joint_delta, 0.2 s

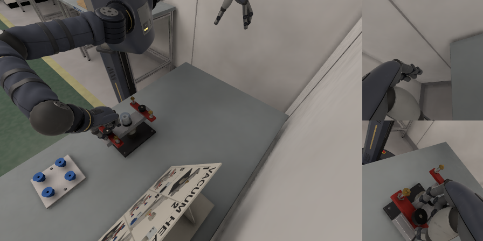R joints 77 121 -84 93 131 -98 -110, 183 -574 118, 0 0 -100, 11 99 0, 17, tips 7 24 124, 24 69 126, 6 45 69, -10 42 62, -21 40 56. L joints 111 4 -79 85 -107 98 -102, 523 -84 313, 0 0 -100, -100 0 0, 96, tips 15 12 123, 21 -106 124, 4 -106 125, -13 -107 122, -28 -104 102. Torso joints 623. Base. Camera 487 -830 587, -12 61 -78, 97 23 3

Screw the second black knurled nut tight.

R500500500500500500500489t491509499i508492499m500500500r500500500l500500500 B500500500
